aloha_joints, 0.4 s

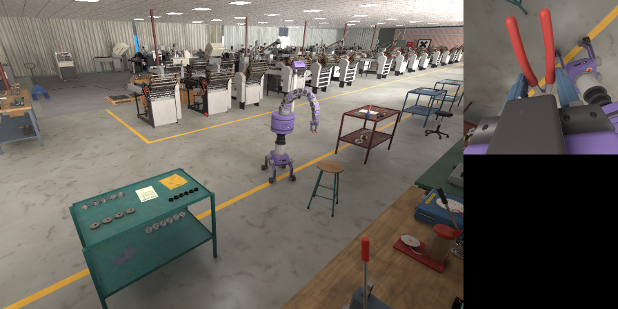R joints -14 15 -14 22 25 15 26, 515 239 165, 1 -1 -100, -18 -98 1, 49. Torso joints 154. Base. Camera 3335 -1336 1256, -89 15 -43, 17 99 0
[-0.240, 0.267, -0.237, 0.381, 0.445, 0.268, 0.453, 0.52, 0.154, 0.000, 0.000, 0.000]

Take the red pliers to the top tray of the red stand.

[-0.239, 0.266, -0.232, 0.383, 0.443, 0.267, 0.444, 0.42, 0.154, -0.068, 0.078, 0.087]
